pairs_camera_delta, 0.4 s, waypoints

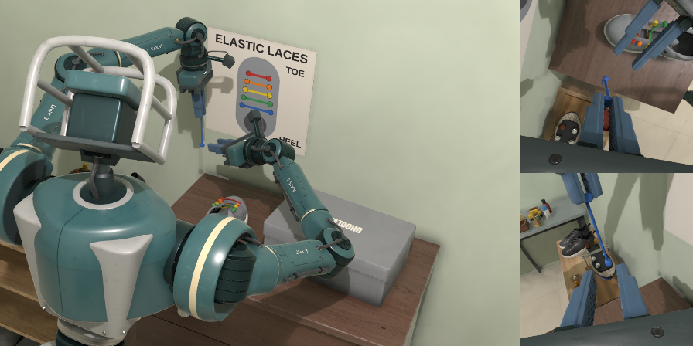R -108 -70 1754, -73 -12 68, 67 -37 65, 24. L -150 -155 1745, 6 86 51, -28 51 -82, 8. Base. Camera 1113, 7 -84 -54

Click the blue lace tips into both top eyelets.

R: position x=-9 y=-2 z=+7 rotation rx=+0.0 ry=+0.1 rz=+0.1 | L: position x=-1 y=-9 z=-5 rotation rx=-0.1 ry=-1.2 rz=-0.9 grip=-2 | base forward=+0 left=+0 turn_left=+0.0
